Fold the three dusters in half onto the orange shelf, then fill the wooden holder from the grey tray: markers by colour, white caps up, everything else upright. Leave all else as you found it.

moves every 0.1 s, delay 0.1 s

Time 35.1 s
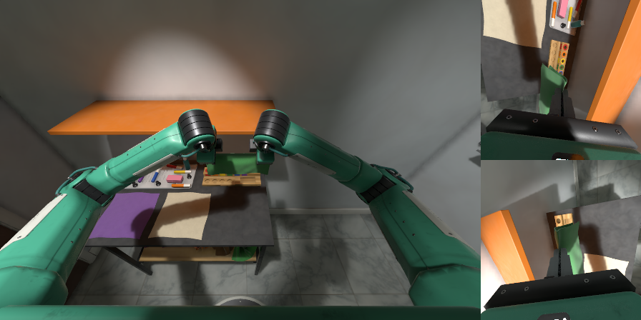C543 R514595361500582557501557418002e595592321 L471594360500582558500442582002e391592317 E500543

R500458506505500500500e503460510 L500459504505499501500e498463511
R500458506504500500500e499466509 L500459506504499500500e499463509
R499459507504500500500e495473507 L500460507504500500500e497463507
R499460508505500500500e500466506 L500460508504500500500e498463505
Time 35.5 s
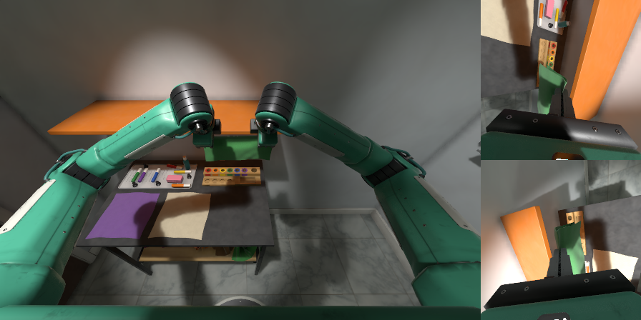C543 R514577364500578562501562422002e595577325 L471577363500578563500437578002e391577321 E500543

R500461509505500500500e503463504 L500460510505500500500e500467504
R501462513505500500500e500470503 L501462513505500500500e504476504
R500464517505500500500e496478503 L501463517505500500500e506480504
R500468523505500500500 L500467523505500500500e504483503
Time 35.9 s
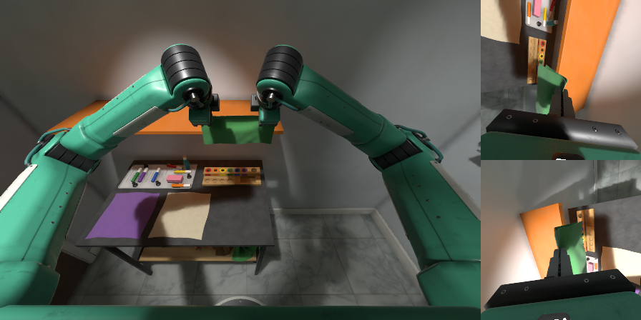C543 R514562369500574567501567426002e595564326 L471561368500574567500433574002e392565323 E500543

R500471527504500500500 L500472528504500500500
R499479531 L500478532503500500500
R498486534 L501484535
R499494537 L500492538
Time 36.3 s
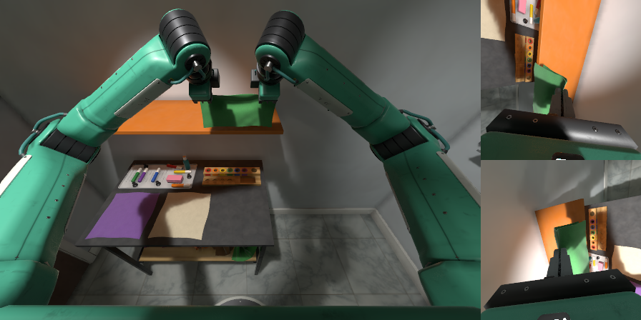C543 R514552381500571570501570429002e592558327 L471551380499571570500430571002e395559325 E500543

R500498539 L500498539
R500501539 L499502539
R500501539 L499504539
R500502539 L500504538
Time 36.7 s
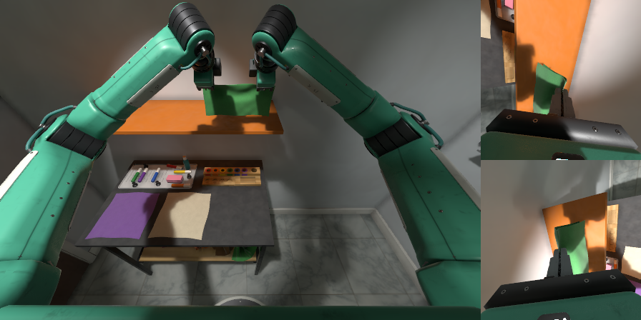C543 R513551398500571570501570429002e587557328 L471550397499571570500430571002e399558326 E500543

R501503539 L501503538
R501504538 L502502538
R501503537 L501503538
R500503537 L501504538
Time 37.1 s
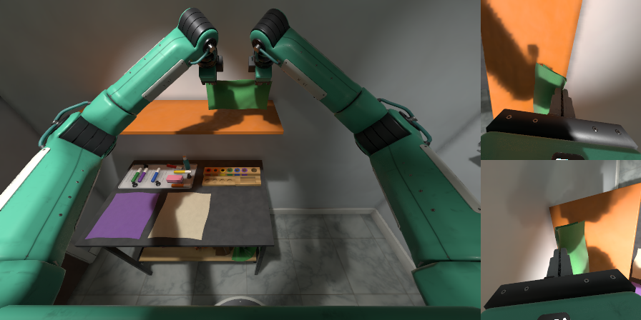C543 R514552414500571570501570429002e581556330 L471552414499571570500430571002e406557328 E500543

R499504538 L501504538
R499504538 L502503538
R500504537 L501502536
R501503529 L501502529
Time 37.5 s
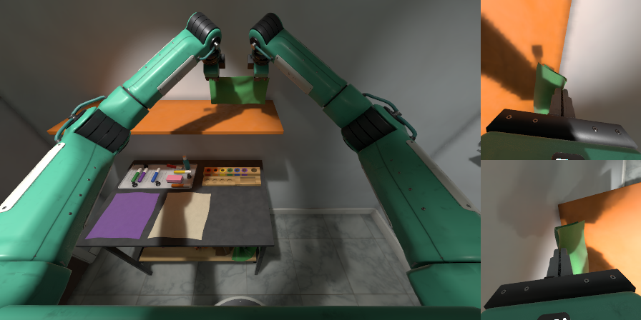C543 R513554431500571570501570429002e571553331 L472553430500571570500430571002e416554330 E500543

R500502520 L501501521
R500500509 L501500510
R500499502 L501499502
hold
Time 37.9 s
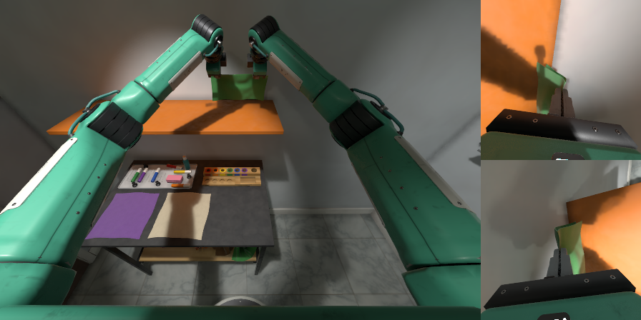C543 R513555439500571570501570429002e566552331 L472554438500571571500429571002e420553330 E500543

hold
hold
hold
hold
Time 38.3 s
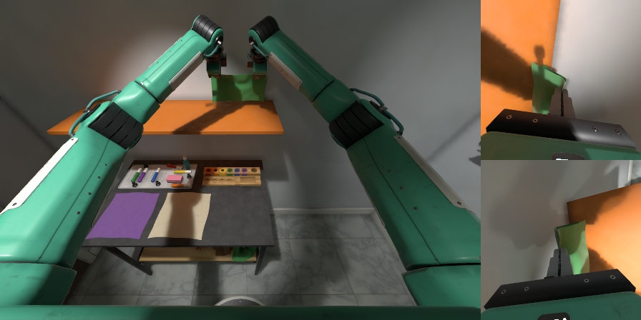C543 R513555439500571570501570429002e566552331 L472554438500571571500429571002e420553331 E500543

hold
R500501496 L500501496
R500504493501500501500 L499505494
R501508490 L499510491
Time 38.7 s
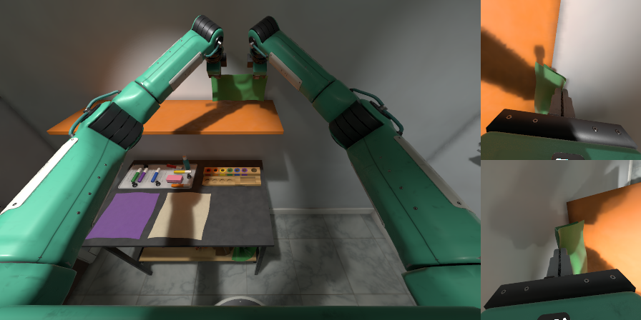C543 R513556438500571571501571429002e568553331 L472555438500571571500429571002e419554331 E500543

R501511488 L499513489
R501512487 L499514488
R500512487 L499514488
R501511487501500500500 L500514488
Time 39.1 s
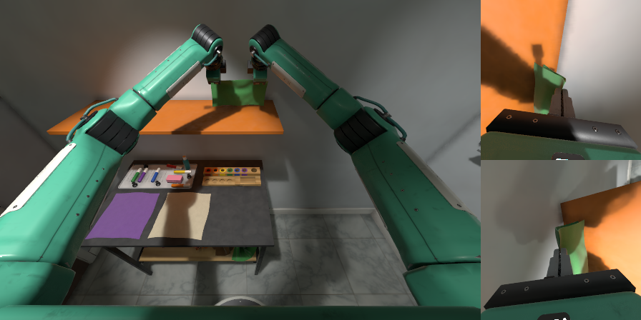C543 R513561434499570571500571430002e573558331 L471560434500570571500429570002e414559330 E500543

R501512486502500500500 L500513487501500500500
R501513486502500500500 L500512486502500500500
R500513486502500500500 L499512486502500500500
R500513486502500500500 L499511486502500500500
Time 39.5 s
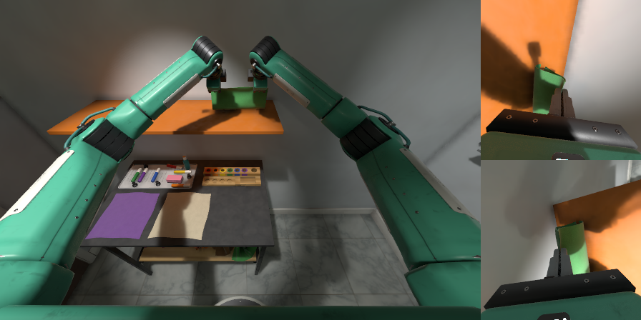C543 R514566429499569573500573431002e579564330 L471566429499569572500428569002e409564329 E500543

R500512487503500500500 L499512486503500500500
R500512487 L500512486503500500500
R500511487502500500500 L501512487502500500500
R500511485502500500500 L500511487502500500500
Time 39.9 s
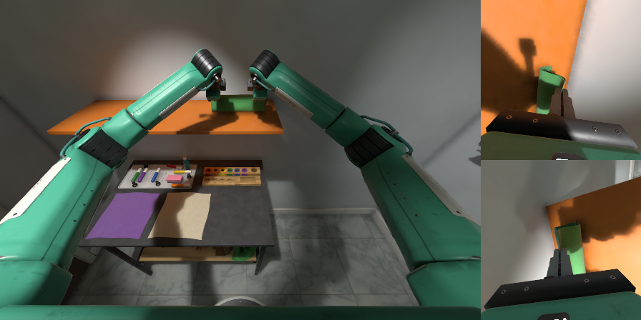C543 R514571424499566575500575434002e584569329 L471572424500566575500425566002e404570327 E500543

R500511485503500500500 L501511486502500500500
R500510485503500500500 L501510484503500500500
R500510485502500500500 L500508484503500500500e491507496
R500509485502500500500 L500509483e490507495
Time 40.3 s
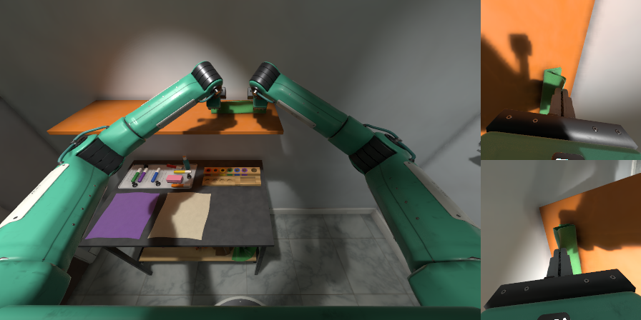C543 R514576418499563577500577437002e588573327 L471576418500564577500423564002e399574325 E500543

R499509484502500500500 L500508484502500500500
R499508483503500500500 L501509483502500500500
R500508483e509506496 L501508483503500500500
R501508484502500500500 L500508483
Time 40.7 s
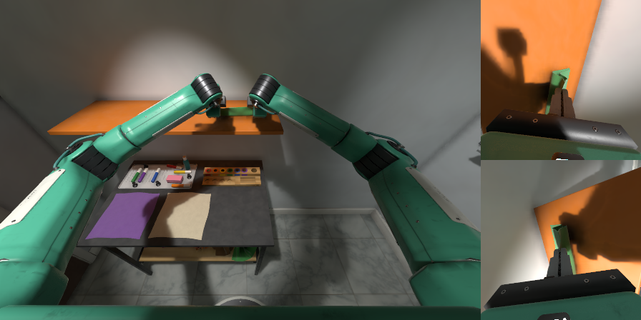C543 R513581412499561579500579439002e592577325 L472581412500562579500421562002e396577323 E500543

R501508484502500500500 L500507483502500500500
R500508483503500500500 L500507483502500500500
R500507483 L499507484503500500500
R500505486502500500500 L499506486
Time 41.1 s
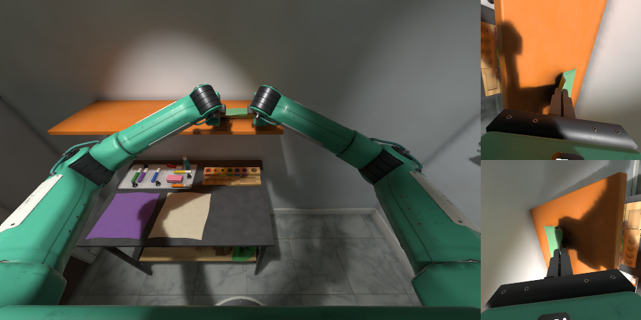C543 R513584406499558581500581442002e595580324 L471584405500559581500419559002e392581321 E500543

R501503490 L500505489501500500500
R501501494 L500502494501500500500
R500500497
hold
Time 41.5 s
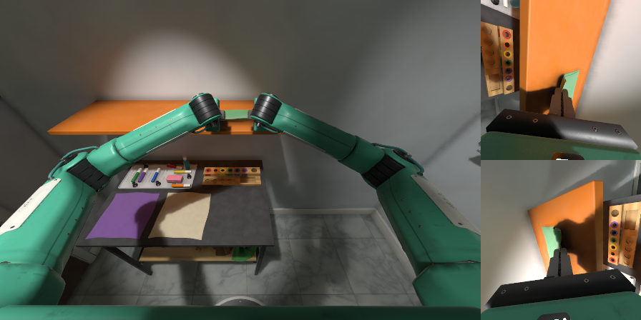C543 R514586402499557582500582443002e596581323 L471586402500557582500418557002e391582320 E500543

hold
hold
R501498499500500500514 L500498499500500500514
R501498499500500500507 L501498499500500500507
hold
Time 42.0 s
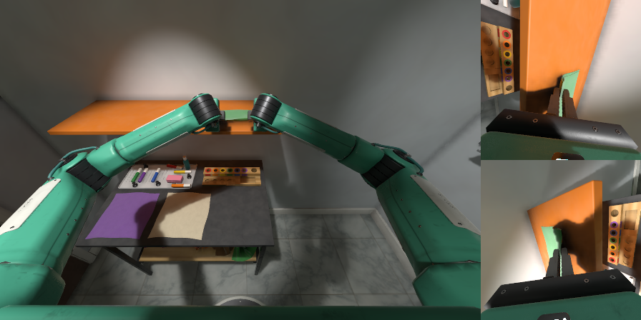C543 R514586402499557582500582443016e596581323 L471586402500558582500418558016e391582320 E500543

R500499498 L500498499500500500504
R501499497500501500506 L500498500
R501498497500501500508 L500498500500500501504
hold
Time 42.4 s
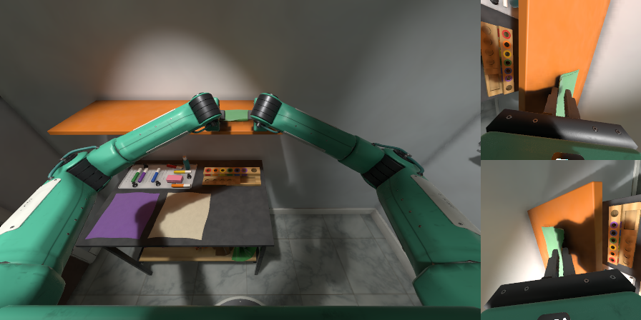C543 R514586402500557582500582443016e596581323 L471586403500558582500418558016e391582320 E500543

hold
hold
R500498498 L500498498
R500496495 L500496494
R500493491500500500503 L500493490501500500503
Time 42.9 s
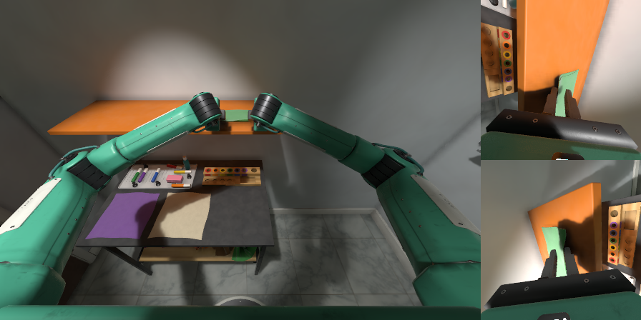C543 R514585402500557582500582443016e596581323 L471585402499558582500418558016e391582320 E500543

R500491488 L500491488e497494500
R500490486 L500490487500500500500
R500491486 L500490486
R500491486500500500503 L501492485500500500503
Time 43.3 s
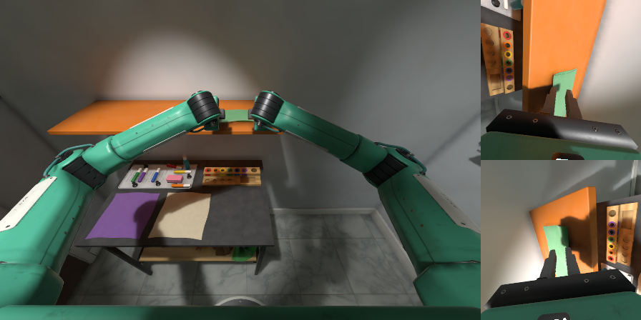C543 R514582397500557582500582443019e597580323 L471582398499557582500418557019e390580320 E500543

R500491486 L500492485
R499491484500500500511e503494500 L500491484499500500511
R500490476497500500500 L500489476496500500500
R500488468493500500511 L501488468493500500511
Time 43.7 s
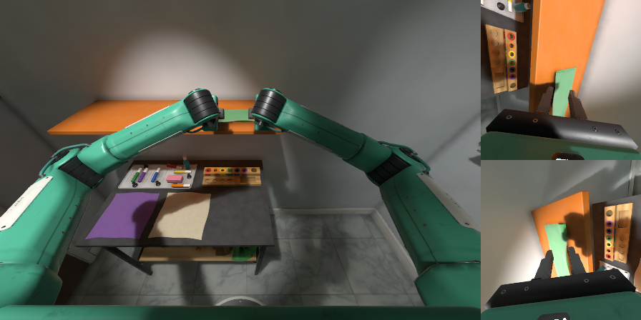C543 R514579391500558582500582442033e598577323 L471579392499558581500419558033e389578320 E500543

R500486463490500500500 L501487463491500500500
R500487463490500500506 L501487463490500500506
R500490469492500500500 L500490469491500500500
R500494477494500500500 L500492477494500500500e502492502
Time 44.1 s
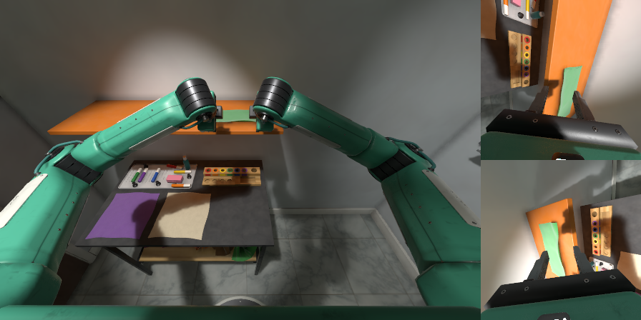C543 R514574377500567574500574433050e598575324 L472574377500568574500426568050e389575321 E500543

R500496487 L501496487
hold
L500499498499500500500
L500499499
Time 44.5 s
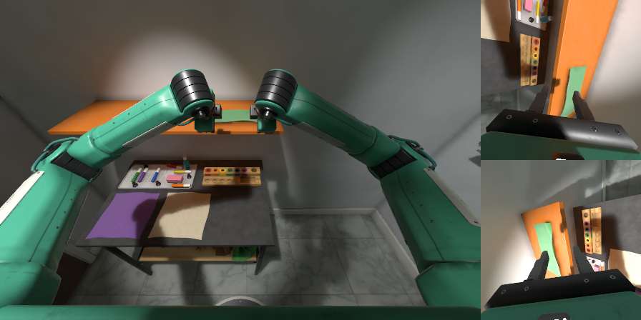C543 R514572373500570571500571430050e597574324 L472572373500570571500429570050e389574321 E500543

hold
R500501497499500500500 L501501498
R500508493497500500500 L501507494498500500500
R501516488495500500500 L501517488495500500500
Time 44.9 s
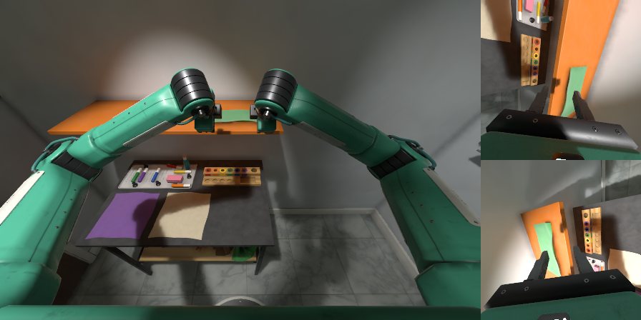C543 R514573372500571570500570429050e597575324 L472573373500571571500429571050e390574321 E500543

R502528482492500500500e504513496 L502529481492500500500
R502537477489499499500 L503538477489499500500
R503542476488499499500 L503543476488499500500
R503544478488500500500 L502544479488500500500
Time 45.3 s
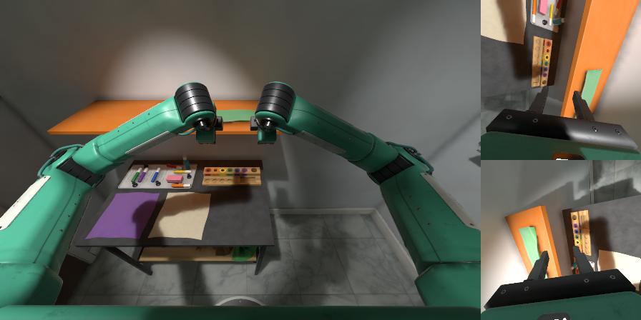C543 R515585365500579561501561421050e599581322 L473586365499579561499439579050e390582320 E500543

R503546482487500500500 L500545482488500500500
R502547486487500500500 L500546486488500500500e496522491
R501548490487500500500 L500547490487500500500e498519492
R500548492488500500500 L500547494487500500500
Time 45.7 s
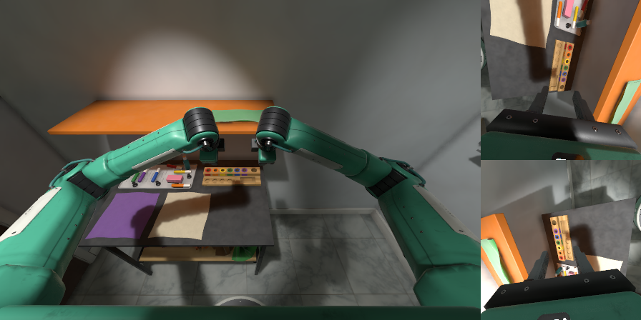C543 R516605359500589546501546411050e600592318 L473605359500589547500453588050e389592316 E500543

R500548493488500500500 L501547495488500500500
R500547494488500500500 L502546495488500500500
R500547494488500500500 L501547494488500500500
R499547494488500500500 L499547494488500500500
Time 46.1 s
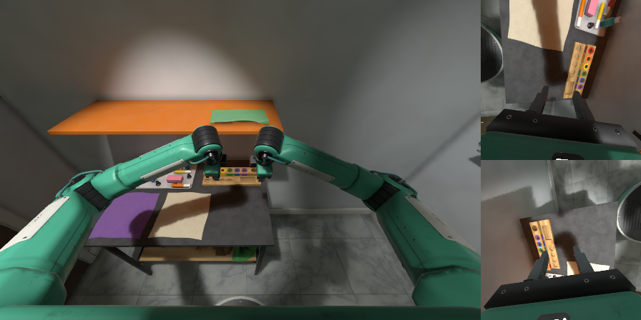C543 R516625356500596529501529404050e600602314 L473625357499595530499470595050e389601313 E500543

R499546494488500500500e497516493 L499547494488500500500
R499545495488500500500 L499547495488500500500
R501546495488500500500 L499546495489500499500
R501544495489500500500 L499543495489500499500
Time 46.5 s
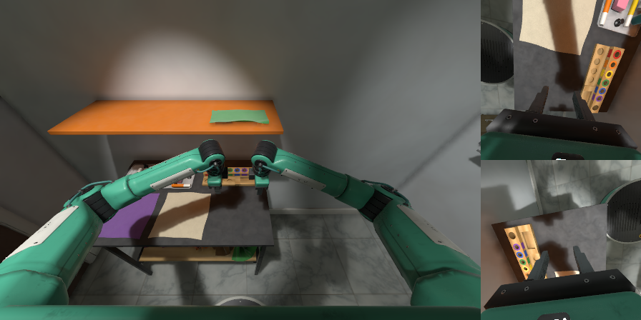C543 R515645354500599512501512401050e599609311 L473645355499599512499488599050e391609309 E500543

R501536495491500500500 L500535496491500500500
R501525496493500500500 L501525496493500500500
R501513497 L501513497
L500504498
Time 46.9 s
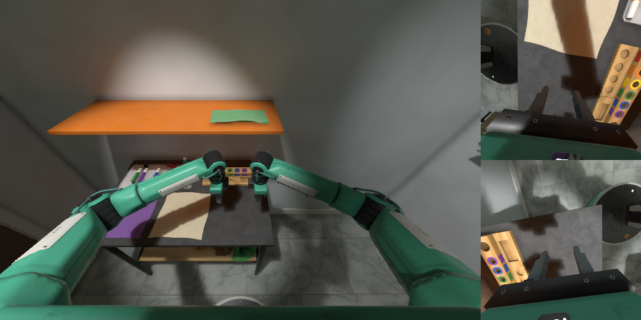C543 R516659353501600499501499400050e597613309 L473659354500600500499500600050e393613307 E500543

hold
hold
hold
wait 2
L500499500
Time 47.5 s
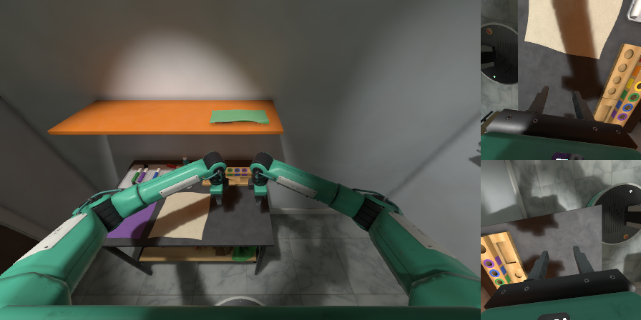C543 R516660353501600500501500400050e597613309 L473660354500600500499500600050e393613307 E500543

hold
hold
hold
B500503500
B500511500
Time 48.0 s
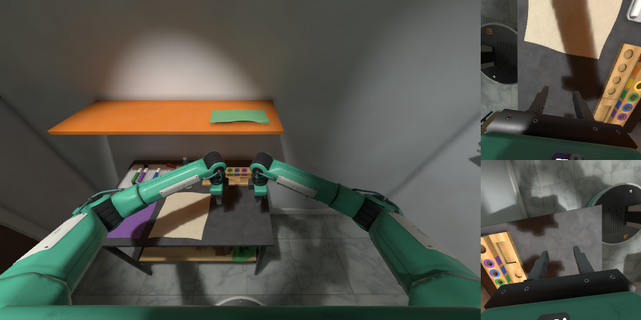C543 R516660353500600500501500400050e597613309 L473659354500600500499500600050e392613307 E500543

B500523500
B500536500
B500547500
B500556500
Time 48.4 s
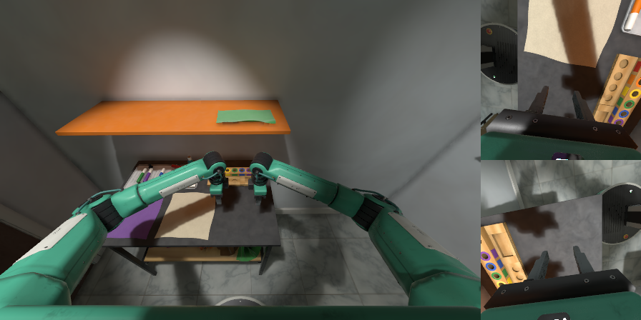C543 R515660353500600500501500400050e595613309 L472659354500600500499500600050e391613307 E500543

B500562501
B500566501
B500568500
B500567500
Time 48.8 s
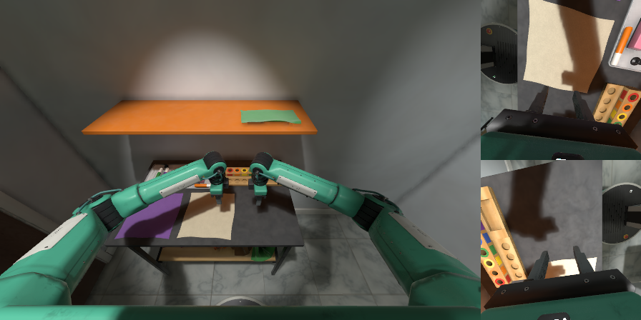C543 R516660353500600500501500400050e597613309 L473659354500600500499500600050e393613307 E500543

B499564500
B499558501
B500550500
B500540500
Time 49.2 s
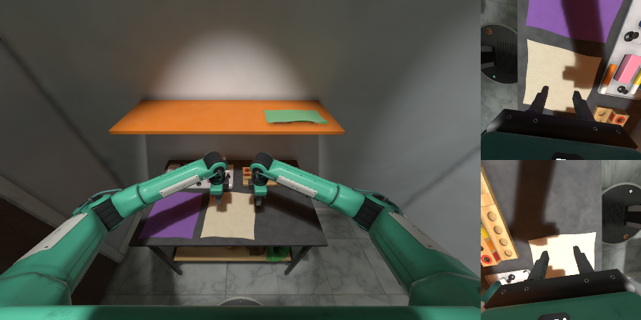C543 R516659353501600500501500400050e598613309 L473660354500600500499500600050e394613308 E500543

B500528500
B500515501
hold
hold
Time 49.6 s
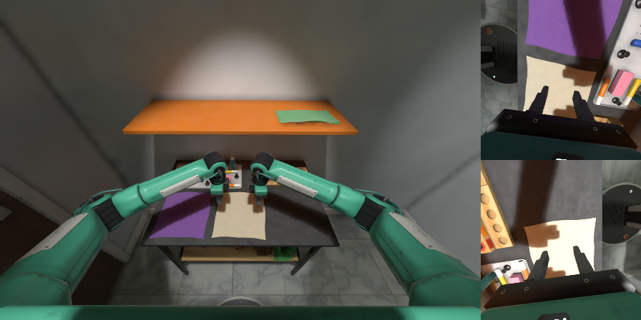C543 R517659353501600500501500400050e598613309 L474660354500600500499500600050e394613307 E500543

hold
hold
hold
hold
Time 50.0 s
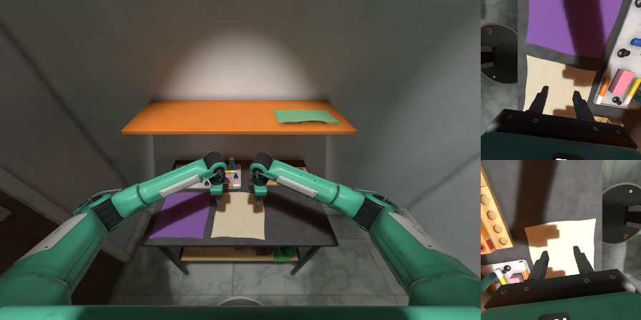C543 R516660353501600500501500400050e597613309 L473659354500600500499500600050e393613307 E500543

hold
hold
R500508499 L500508499
R500518499500501500500 L499518500500501500500
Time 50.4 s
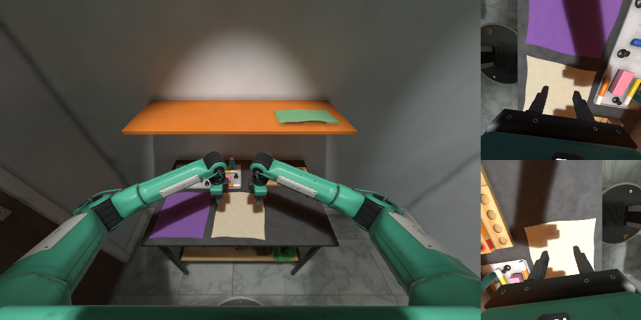C543 R516661353500600500501500400050e597614309 L473661354500600500499500600050e393613307 E500543

R501532499500502500500 L498531500500502500500
R501541500 L498538500500502500500
R501546499500502500500 L500544499500502500500
R500544500501502500500 L501543499500502500500
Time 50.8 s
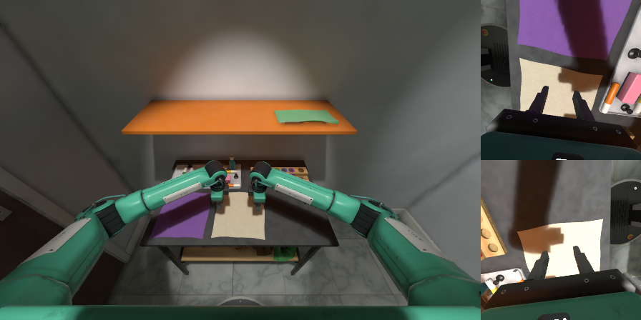C543 R516677353500600499498499400050e595619305 L472676355500600500502500600050e394618304 E500543

R500537500501502500500 L501536499
R500528500 L501527500501501500500
R500522499 L501522500
R500518499 L500518500
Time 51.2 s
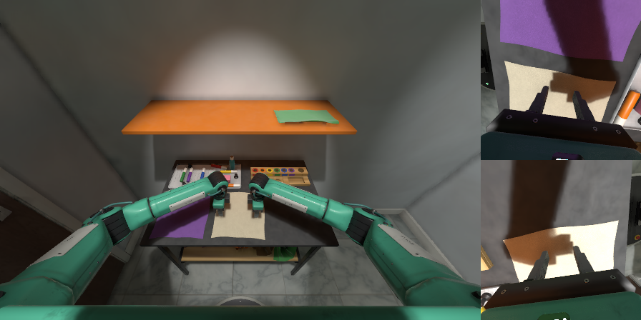C543 R516690354501600500497500400050e593624303 L473689355500600500504500600050e397623302 E500543

R500513499 L500514500500500500500
R501509500 L500510499
L501505498
R500501499
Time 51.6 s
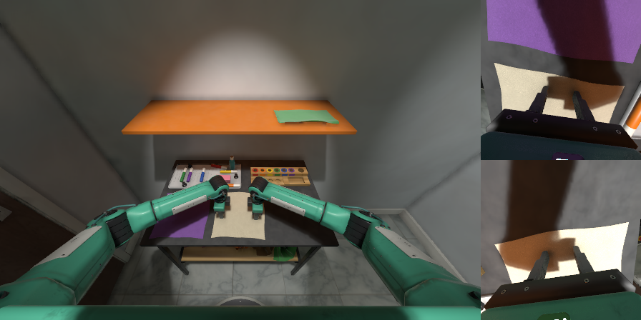C543 R516694354500600500497500400050e592625302 L473694355500600500504500600050e398624301 E500543

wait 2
L500500500
L500501500
L500502499
R500502499
hold
L500503500
hold
L500502499
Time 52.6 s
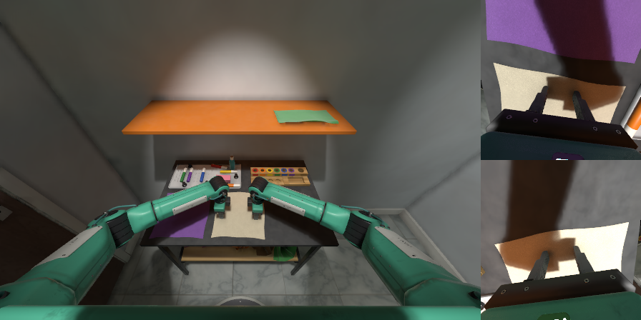C543 R516694354500600500497500400050e592625302 L473694355499600500504500600050e399624302 E500543

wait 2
R500502499500500501495 L500502499500500500495
hold
R500501499
hold
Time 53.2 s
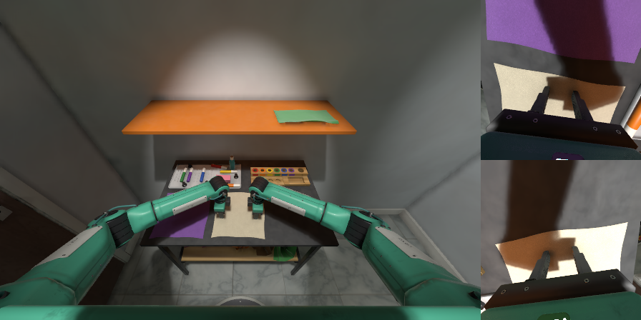C543 R516694354500600500497500400046e592625302 L473694355499600500504500600045e398624302 E500543

R500502499500500500494 L500502499500500500494
hold
hold
hold
R501502499500501500494 L500502499500500500495
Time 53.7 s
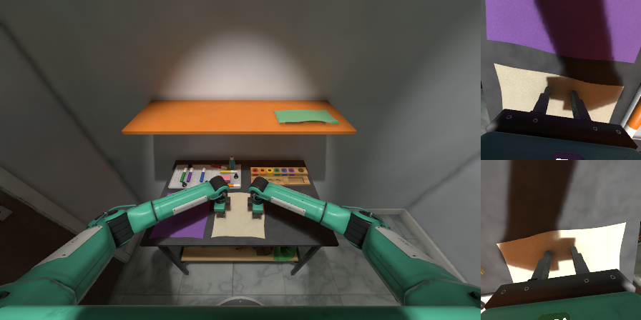C543 R516694354500600500497500400040e592625302 L473694355499600500504500600040e399624302 E500543

hold
hold
hold
R500502499500500500495 L500503499500500500494
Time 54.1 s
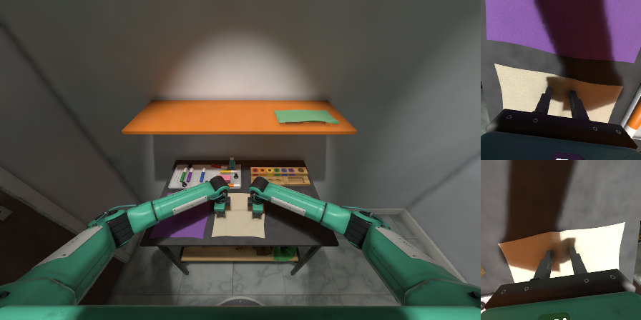C543 R516694354500600500496500400035e592625302 L473694355499600500504500600035e399624302 E500543

hold
L500502499
hold
R500501499500500500494 L500502499500500499495
hold
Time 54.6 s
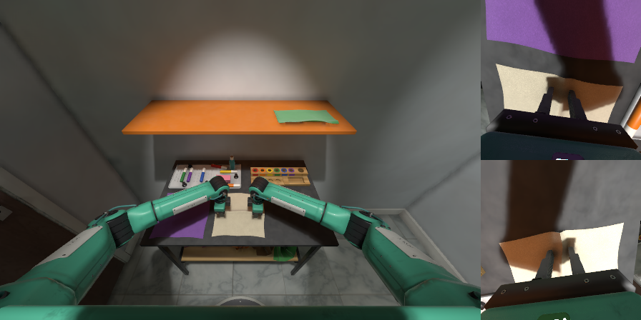C543 R516694354500600500496500400025e592625302 L473694355499600500504500600025e398624302 E500543

R501502499 L500503499500500500500
hold
R501502499500500500495 L500502499500500500494
hold
